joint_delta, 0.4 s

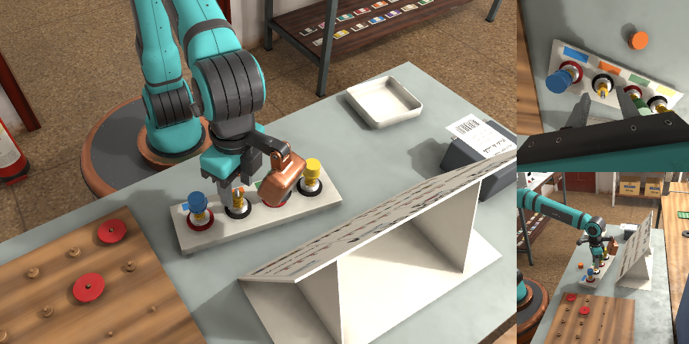R joints 33 3 101 0 76 -32, 578 -337 80, 0 0 -100, 2 100 0, 46. Camera 866 -693 664, -36 54 -76, 83 55 -1

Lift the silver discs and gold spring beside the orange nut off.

R500507534500458500500
